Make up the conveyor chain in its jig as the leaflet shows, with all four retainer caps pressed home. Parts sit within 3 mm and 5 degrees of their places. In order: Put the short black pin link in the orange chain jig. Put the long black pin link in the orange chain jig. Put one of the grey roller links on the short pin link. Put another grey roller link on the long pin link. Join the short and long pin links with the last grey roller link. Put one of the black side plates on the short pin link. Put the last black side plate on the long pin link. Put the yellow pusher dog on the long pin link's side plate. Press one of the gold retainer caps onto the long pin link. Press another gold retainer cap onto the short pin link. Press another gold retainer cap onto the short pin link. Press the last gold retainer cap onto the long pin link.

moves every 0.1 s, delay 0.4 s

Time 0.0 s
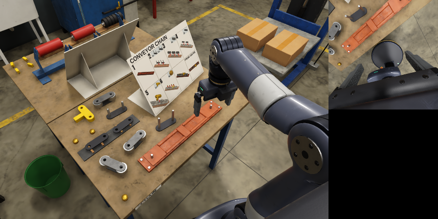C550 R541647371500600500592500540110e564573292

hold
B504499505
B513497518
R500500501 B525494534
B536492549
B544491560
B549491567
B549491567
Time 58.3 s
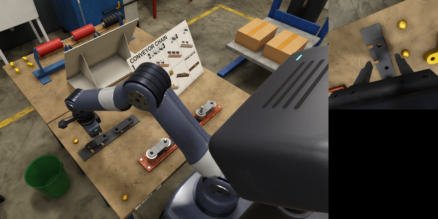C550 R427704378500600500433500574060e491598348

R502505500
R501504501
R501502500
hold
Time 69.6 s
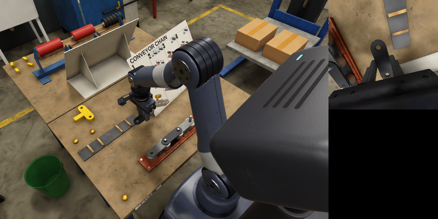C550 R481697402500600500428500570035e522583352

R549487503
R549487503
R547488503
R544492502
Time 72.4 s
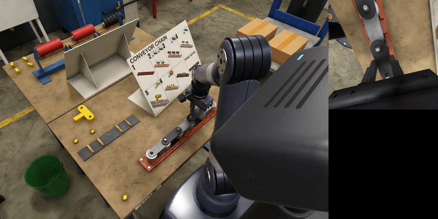C550 R536698406500600500429500571035e544577349

hold
hold
R500499500
hold
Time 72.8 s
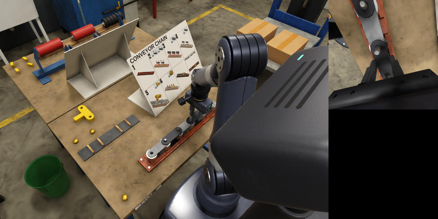C550 R536702406500600500429500571035e544578352

hold
hold
R500500500500500500527
hold
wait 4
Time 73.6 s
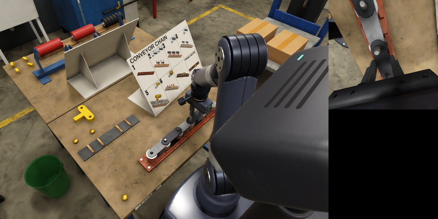C550 R536702406500600500429500571039e544578352

R500497500
R501489500
R501479500
R500468499500502500500
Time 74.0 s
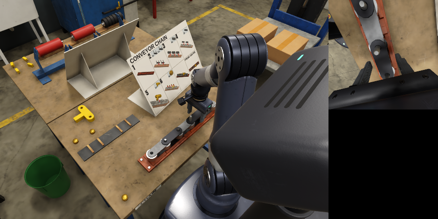C550 R536702406500600500429500571062e544578352

R498460499500506500500
R496453500500511500500
R490453501500516500500
R479458502500518500500
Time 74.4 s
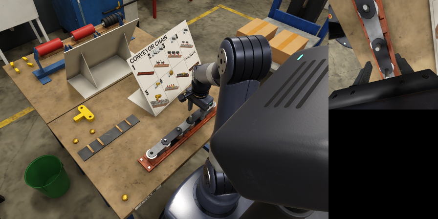C550 R536697406500600500429500571062e544577348

R468467503499518500500
R459483504499518500500
R453496505500518500500
R450504505500518501500
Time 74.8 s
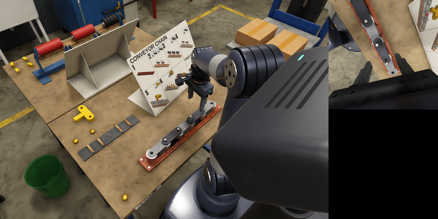C550 R533676406500600501444499583062e545574335

R448508505500519501500
R449511505500519501500
R449511505500518501500
R448511504500518501500
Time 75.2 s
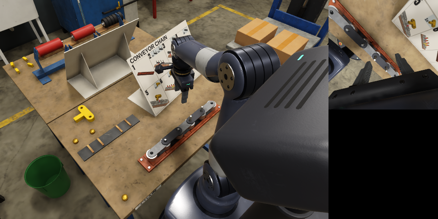C550 R514669407501600501468500595062e543574335

R449511504500518501500
R449511505500518501500
R450510505500518501500
R451510505500518501500
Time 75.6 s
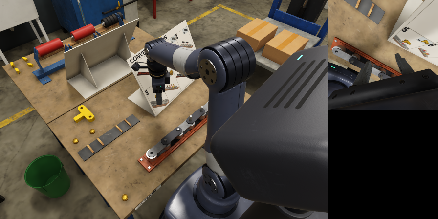C550 R492674409501600500496500600062e534577344

R451509505500519501500
R451509504500519500500
R452508503500518500500
R452509502501518501500
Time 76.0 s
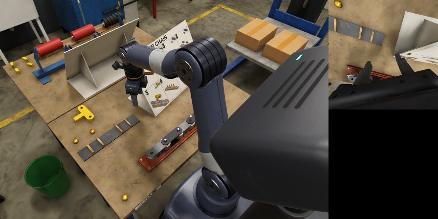C550 R470678410500600500523500597062e522582352

R452509501501518501500
R452508503500518501500
R453508504500517501500
R459508504500515501500
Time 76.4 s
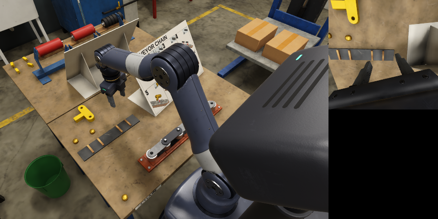C550 R448682412501600500549500587062e508591358

R466506503500513501500
R475504503500510501500
R482502502500507500500
R489501502500504500500
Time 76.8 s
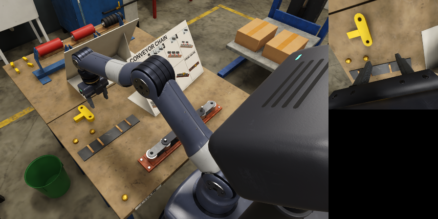C550 R427686412501600500570499571062e494603363

R494501501501503501500
hold
hold
hold
